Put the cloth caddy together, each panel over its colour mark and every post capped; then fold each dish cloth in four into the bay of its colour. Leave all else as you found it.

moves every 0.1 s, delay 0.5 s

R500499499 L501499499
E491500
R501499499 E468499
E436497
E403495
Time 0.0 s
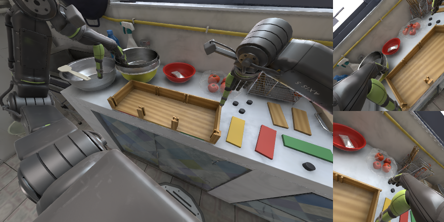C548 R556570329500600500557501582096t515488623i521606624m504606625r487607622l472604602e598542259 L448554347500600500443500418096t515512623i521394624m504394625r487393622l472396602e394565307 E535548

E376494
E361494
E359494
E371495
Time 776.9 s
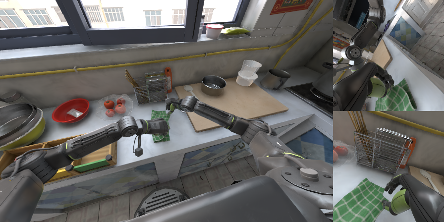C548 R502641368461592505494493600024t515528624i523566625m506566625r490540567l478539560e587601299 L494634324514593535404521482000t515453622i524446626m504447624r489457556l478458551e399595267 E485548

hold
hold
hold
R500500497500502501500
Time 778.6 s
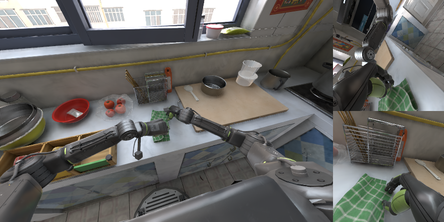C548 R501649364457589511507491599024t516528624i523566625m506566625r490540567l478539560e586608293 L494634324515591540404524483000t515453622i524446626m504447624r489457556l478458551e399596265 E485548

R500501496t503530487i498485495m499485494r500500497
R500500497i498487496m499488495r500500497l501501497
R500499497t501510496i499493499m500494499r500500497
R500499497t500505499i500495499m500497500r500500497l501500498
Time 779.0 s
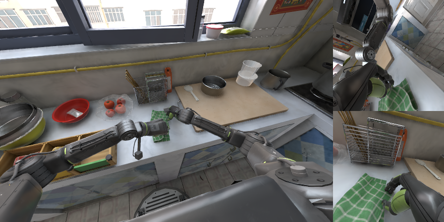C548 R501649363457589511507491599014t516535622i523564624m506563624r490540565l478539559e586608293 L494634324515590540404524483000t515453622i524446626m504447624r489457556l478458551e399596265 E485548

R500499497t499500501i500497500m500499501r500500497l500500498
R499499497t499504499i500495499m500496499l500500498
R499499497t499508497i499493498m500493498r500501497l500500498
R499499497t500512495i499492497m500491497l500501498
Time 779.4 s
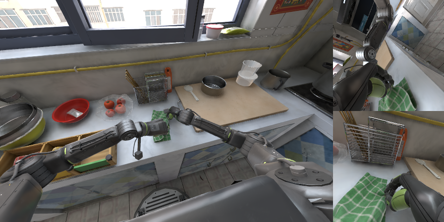C548 R501649362457590511507491599000t518548618i522558623m506556622r490540562l479540556e586608292 L494634324515590540404524483000t515453622i524446626m504447624r489457556l478458551e399596265 E485548

R499499496t499506498i499496499m500495498r500501498
Rt499503499i500497500m500496499l500501499
R500499497t499504499r499501499l500501499
Ri499495498m500495498
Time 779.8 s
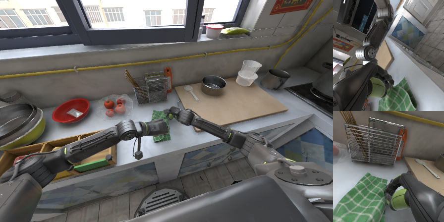C548 R501649361457590511507491599000t518547620i523555623m506555623r490541558l479540553e587608292 L494634324515590540404524483000t515453622i524446626m504447624r489457556l478458551e399596265 E485548

R499499498t499509496i499494497m500493497r499501499
Rt499507497i499495498r500501499
Rt499505498i499496499m499495498
R500499499
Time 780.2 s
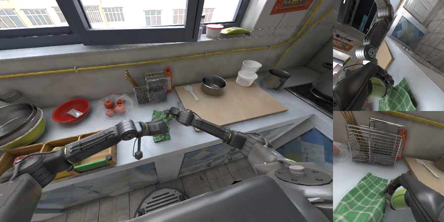C548 R501649360457590511507491599000t518547621i523555624m506555624r490542557l478541551e587609291 L494634324515590540404524483000t515453622i524446626m504447624r489457556l478458551e399596265 E485548

Rr500501500
Rt500509496i499493497m500493497
Rt499506498i500496498m500495498
hold
R500498499t499508497i499495498m500494497
R500497500t500511495i498493497m500492496
R499495501t500510496i498493498m500493497
R498493501t499506498i499495499m500495498
R498491501t499507497i499495498m500494497
R498490502t499508497i499493498m500493497
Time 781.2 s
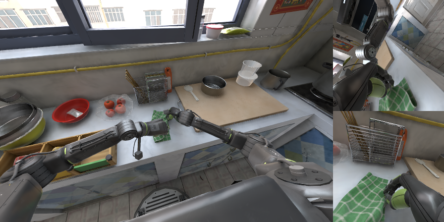C548 R501649360457590511507491599000t517547621i524556624m506555624r490543556l478542551e587609291 L494634324515590540404524483000t515453622i524446626m504447624r489457556l478458551e399596265 E485548

R497490504t499509496i499493497
R496490505t500510496
R496490505t500511495i498492497m499492496e498495508
R497490504t500512495
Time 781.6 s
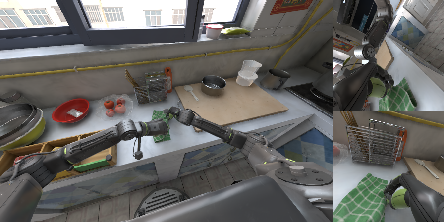C548 R501647361457590511507491599000t517547622i523556625m506554625r490543556l478542551e587608292 L494634324515591540404524483000t515453622i524446626m504447624r489457556l478458551e399596265 E485548

R498492502m500491496
R498494501t500513494
R499496500i498491496m500491495
Rt500515493m499490495
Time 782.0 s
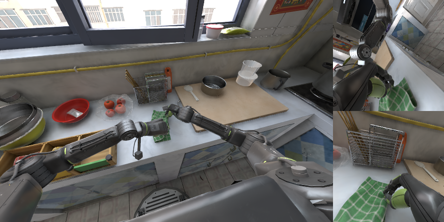C548 R500643363457590511507491599000t518547622i524555624m506554625r490543556l478542551e585607295 L494634324515590540404524483000t515453622i524446626m504447624r489457556l478458551e399597265 E485548

Ri498490496
Rt500516492m499489494
Rt500517492
R499498499500499500500i497489496 L499499499
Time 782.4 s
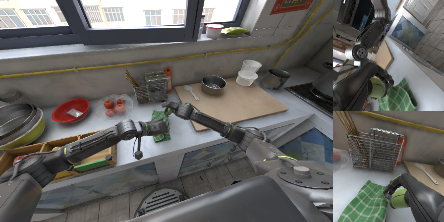C548 R499640364457590511507491599000t518547622i524555625m507554625r490543556l478542551e585605296 L494634324515590540404524483000t515453622i524446626m504447624r489457556l478458551e399596265 E485548

R497496500500498500500t500518491m498488494 L498497499499500500500
R494493502499497499500t500519490i497488495m498487493 L497495498498501501500
R491490503498496498500t500520490 L496494497498501502500
R490488504498495498500i498487495 L495493497498500502500
R489487503497495498500t500521489i497487494m496486492 L495492497497500501500
R489487503497494498500t499522488i497486494 L495492497497500501500
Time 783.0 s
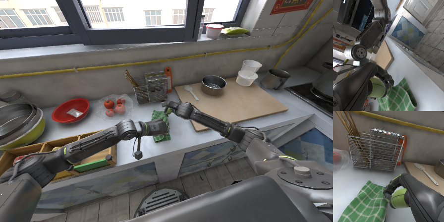C548 R498640364457590510506491599000t519547622i523555625m507554625r490543556l478542551e585605297 L494634324515591539404524483000t515453622i524446626m504447624r489457556l478458551e398596265 E485548

R489487503497494497500t501522488m498486492 L495493496497501502500
R489487503498495497500t502520489i497485493m502492496 L495493496497501502500
R489487503498495498500t502519489 L495493497498500502500
R490488502498495498500t501520489m499493496 L494493497498500502500e496490502
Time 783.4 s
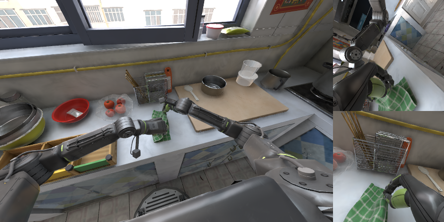C548 R494635366459591504499495600000t518547622i524555625m507553625r490543556l478542551e581602301 L492631323514593535404521483000t515453622i524446626m504447624r489457556l478458551e397593266 E485548

R489487501499496498500i495484493m500494496 L494493496498501501500
R488487500500496498500t502519489 L494493497498501501500
R488489500500496498500 L494494497497500502500
R488489500501497498500t504511493 L494493497
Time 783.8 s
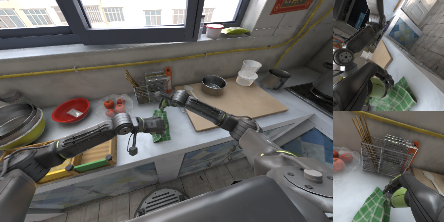C548 R489630367463593496489500599000t518552620i525555625m505545621r490543556l478542551e577599306 L490628322511594531403517482000t515453622i524446626m504447624r489457556l478458551e396590267 E485548

R488489500501497498500 L494493497498500501500
R488489499500497498500 L494494497498500502500
R488488500500497499500 L494494498498500502500
R489489500501497499500 L495493498498500501500
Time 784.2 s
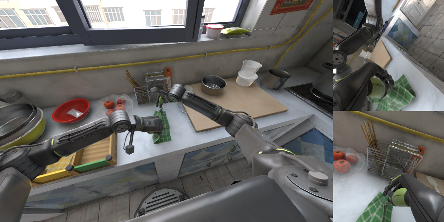C548 R485626368466594494484500599000t515560616i524549623m505541618r490543556l478542551e572596309 L487626321509596528403514482000t515453622i524446626m504447624r489457556l478458551e394587267 E485548

R490490499501497498500 L495494497498501501500
R493492499 L496495497
R495495499500499499500 L497497498499500501500
R498497499500499500500
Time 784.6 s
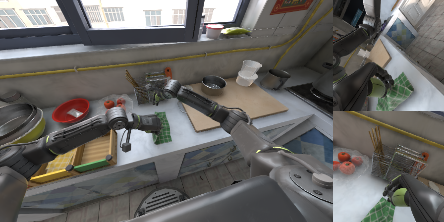C548 R480622368468594493480501598000t515560616i524549623m505541618r490543556l478542551e568594312 L485624320507597525402512482000t515453622i524446626m504447624r489457556l478458551e393584267 E485548

hold
hold
hold
hold
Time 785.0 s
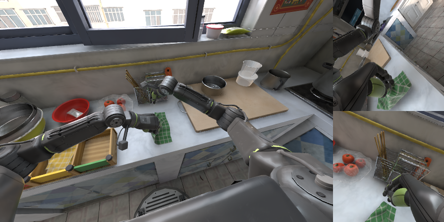C548 R477619368470595493477500597000t515560616i524549623m505541618r490543556l478542551e564592314 L483623319506597523402510482000t515453622i524446626m504447624r489457556l478458551e392583267 E485548

hold
L501499499
R501500499
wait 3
R502498500500499500500t503508495i497492497m500499500l500500501 L501496500
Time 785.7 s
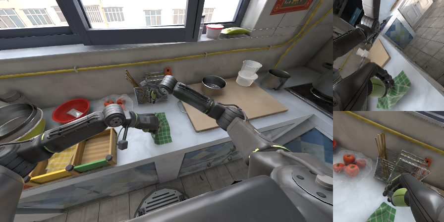C548 R477619368470595492476500597000t515560616i524549623m505541618r490543556l478542551e564592314 L483623319506597523402510482000t515453622i524446626m504447624r489457556l478458551e392583267 E485548

R505497501500498501500t502495502i498499499m501505502r500498503l501499503 L501493500499500500500
R510495503500496502500t501478507i500508501m501515505r500497507l501498507 L501488499497501501500
R513495504499493503500t501475508i501509502m501516506r500498509l500498505 L501484499496501501500
R516494504499491503500t500467508i501515502m501520506 L502479498495501502500
R518494504498489504500t499473509i501511503m501518508r500500502l500500502 L502475498494501502500
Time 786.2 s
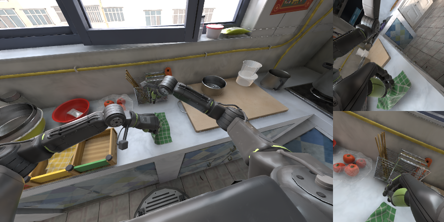C548 R477619368470595492476500597000t515560616i524549623m505541618r490543556l478542551e565592314 L483623319506597522402510482000t515453622i524446626m504447624r489457556l478458551e392583268 E485548

R518493502498488504500t500468508i501518502m501529508r500500501 L502472498493501502500
R516494500498488504500t499466509i501518503m501528509e514493499 L502472498493501502500
R513493498498488504500l501500501 L502472498493502502500
R512493497498488503500t499482503i499507501m501511502 L502471498494502502500
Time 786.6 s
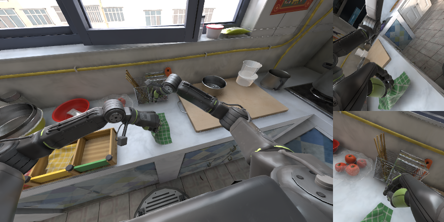C548 R481618369468594489469500595000t516558616i524552623m505543617r490540564l478539557e570591313 L483618319505598518402508483000t515453622i524446626m504447624r489457556l478458551e394579270 E485548

R511493495497488503500i499503500 L502471497495501502500
R512494494497488503500 L502472496496501501500
R511495494497488503500t500499500 L502472496497502501500e505482507
R510496493497488503500 L502471497
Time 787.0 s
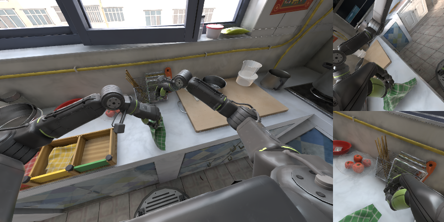C548 R488616370465592480452501588022t516531623i525569625m506567624r490540566l478539559e576588312 L484606318502600508401504484000t515453622i524446626m504447624r489457556l478458551e396572275 E485548

R510495494497488503500 L502471498499501500500
R511495495497488502500 L503471497
R510494495497488503500 L502472497500502500500
R510494494497488503500 L501472497
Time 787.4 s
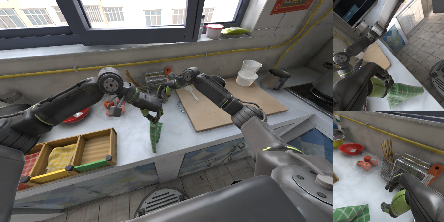C548 R494613368466589469435502576038t515521625i524573625m507573625r490540566l479539559e579587312 L485593317500600500401500487000t515453622i524446626m504447625r489457556l478458551e399564279 E485548

R510494494498488503500 L501474496500501500500
R509494494498489503500 L501474496500501500500
R508495494498490502500 L501477497500501500500
R506496495498492501500 L501481497500501500500
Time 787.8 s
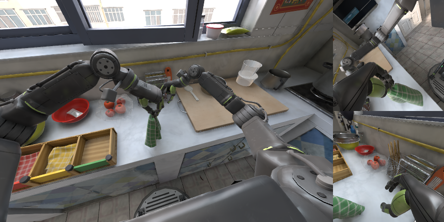C548 R499611365469586459423502563038t515521624i524573625m507573625r490540566l479539559e578587312 L486580316500600500401500488000t515453622i524446626m504447625r489457556l478458551e401557281 E485548

R504497497499494501500 L501487498
R502498497499496501500 L500492498
R501499498 L500495498
hold
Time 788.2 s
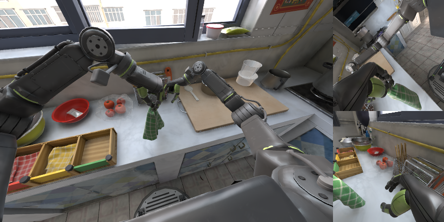C548 R503609363472583452414500551038t515521624i524573625m507573625r490540566l479539559e577585313 L487571316500600500401500490000t515453622i524446626m504447625r489457556l478458551e403552282 E485548

hold
hold
hold
hold
